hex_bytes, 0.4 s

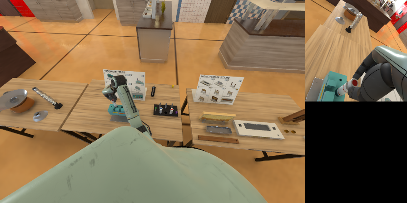R -319 659 478, 0 100 0, -91 0 41, 8, tips 19 37 148, 21 75 149, 8 54 75, -14 51 67. Base. Head 53 55. Camera 902, 0 82 57, 100 0 0

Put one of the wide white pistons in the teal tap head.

80B7FA88A7EA80C7FEFFF800800800800800800800800800800800800800800800800800
